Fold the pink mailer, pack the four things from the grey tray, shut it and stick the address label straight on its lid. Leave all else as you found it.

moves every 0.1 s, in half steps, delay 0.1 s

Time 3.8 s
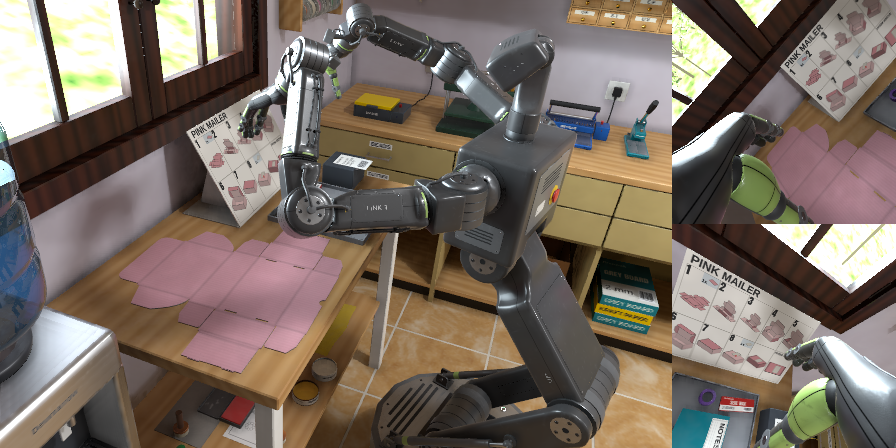C531 R491613614500600500419500559096t515488623i521606624m504606625r487607622l472604602e578591623 L469613524500600500581500442096t515512623i521394624m504394625r487393622l472396602e491622461

B496554537
B496557538
B495558539
B495558539
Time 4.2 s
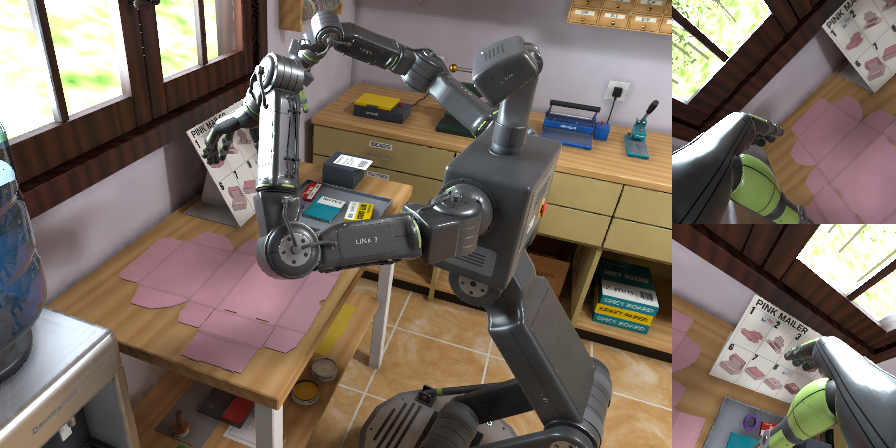C531 R469613581500600501413500550096t515488623i521606624m504606625r487607622l472604602e556591599 L458613489500600500587500451096t515512623i521394624m504394625r487393622l472396602e487622429

B496556538
B496552536
B497547533
B497542528
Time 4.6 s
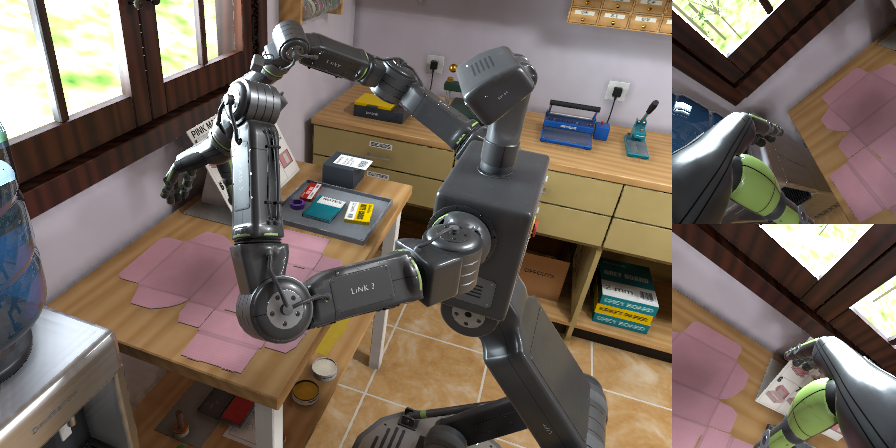C531 R451612543500600501408500539096t515488623i521606624m504606625r487607622l472604602e535591572 L450613450500600501592500461096t515512623i521394624m504394625r487393622l472396602e486622395

B498535523
B499526518
B499518513
B499509506
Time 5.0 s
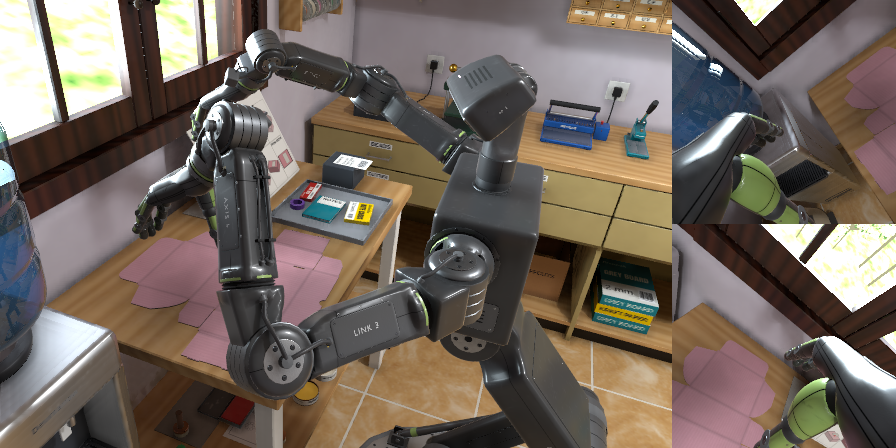C531 R442612518500600501405500533096t515488623i521606624m504606625r487607622l472604602e524591554 L448613426500600501595500468096t515512623i521394624m504394625r487393622l472396602e487622374

hold
hold
R504498502
hold
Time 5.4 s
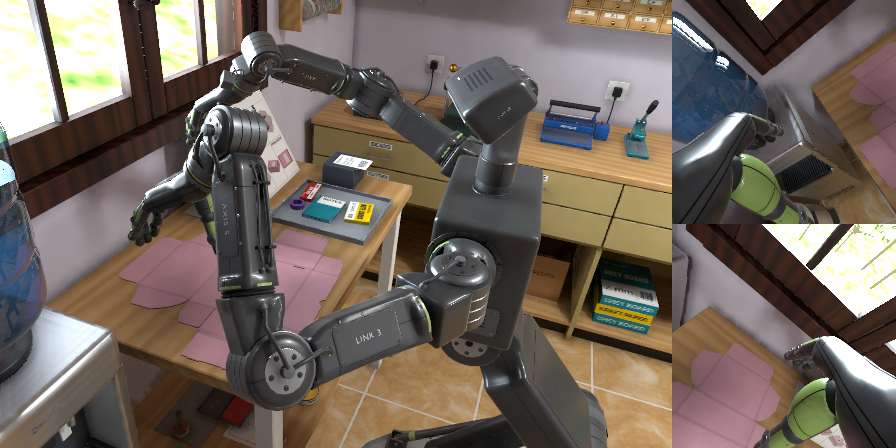C531 R441612516500600500405500532096t515488623i521606624m504606625r487607622l472604602e523591551 L448612423500600500595500469096t515512623i521394624m504394625r487393622l472396602e488622371

hold
hold
hold
hold
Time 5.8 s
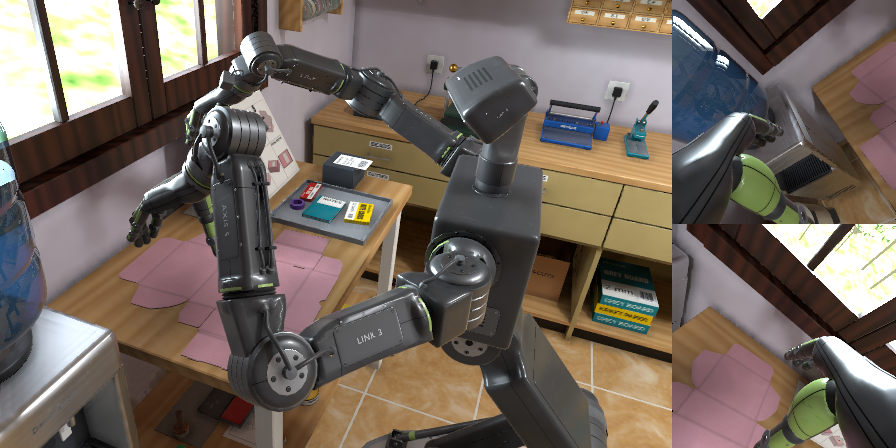C531 R441612515500600501405500532096t515488623i521606624m504606625r487607622l472604602e522591551 L448613422500600500595500469096t515512623i521394624m504394625r487393622l472396602e488622370

hold
hold
E488502
E464506
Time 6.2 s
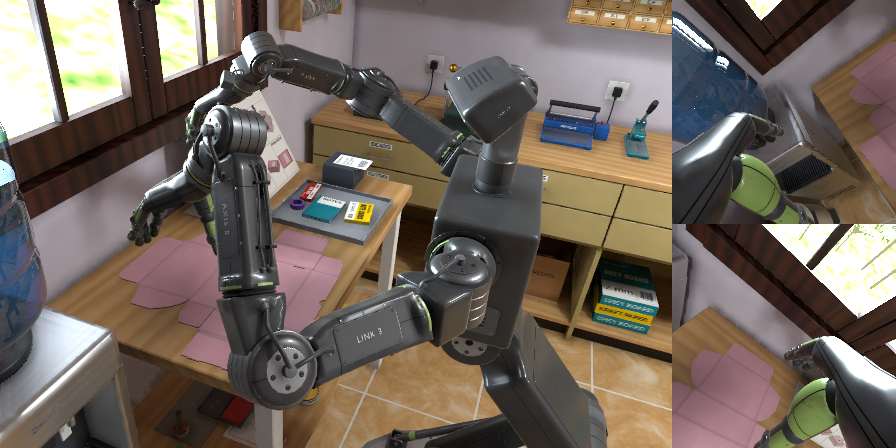C531 R441612515500600501405500532096t515488623i521606624m504606625r487607622l472604602e522591551 L448613423500600500595500469096t515512623i521394624m504394625r487393622l472396602e488622370

E439510
E429512
E442509
hold
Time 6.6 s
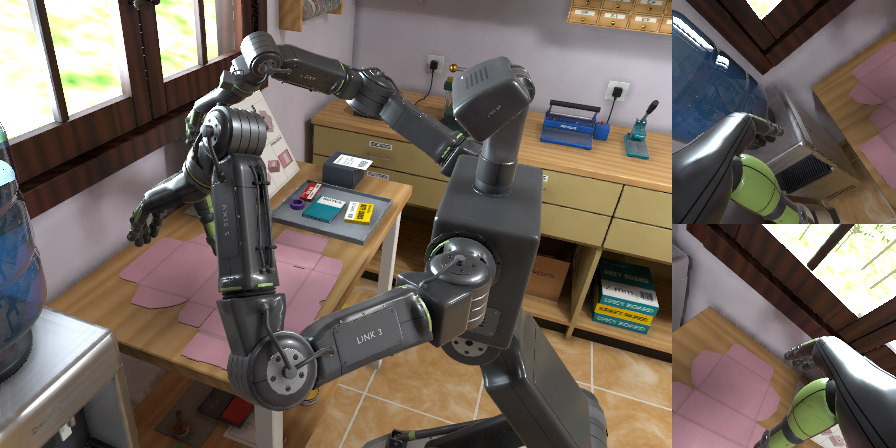C531 R441612515500600501405500532096t515488623i521606624m504606625r487607622l472604602e522591551 L448613423500600500595500469096t515512623i521394624m504394625r487393622l472396602e488622370

hold
hold
hold
hold
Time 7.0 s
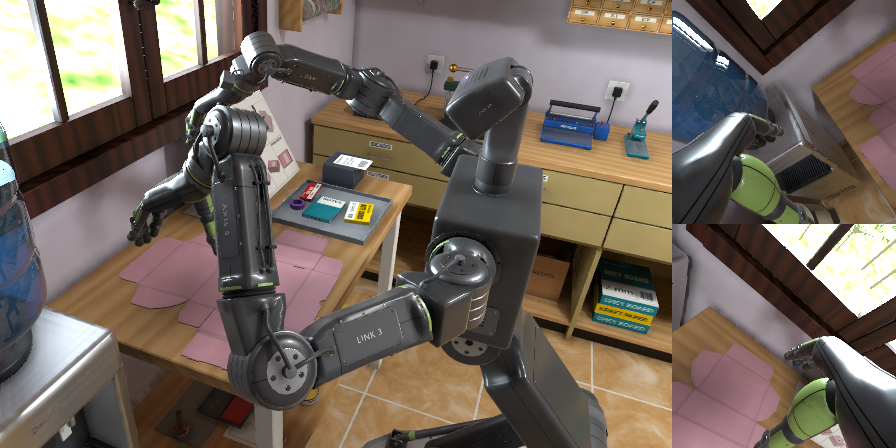C531 R441612515500600501405500532096t515488623i521606624m504606625r487607622l472604602e522591551 L448613423500600500595500469096t515512623i521394624m504394625r487393622l472396602e488622370

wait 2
R504498499
R502502493494498500500
R501508485487498500500
R502514474479498501500e498510507
R503518459470496499500
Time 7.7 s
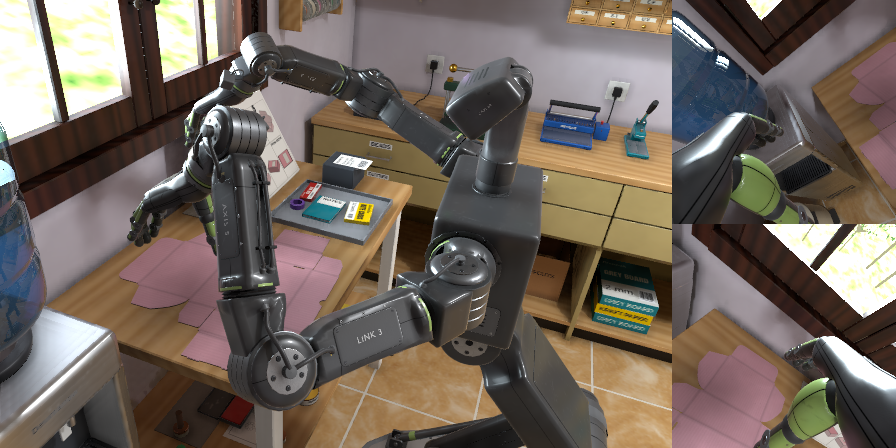C531 R441613513500600496405501531096t515488623i521606624m504606625r487607622l472604602e522592551 L448613423500600500595500469096t515512623i521394624m504394625r487393622l472396602e488622370

R505520446460494499500e499516515
R509520434451494498500e500520519
R516516427441498494500e501526521
R522508421434500491500e501532523
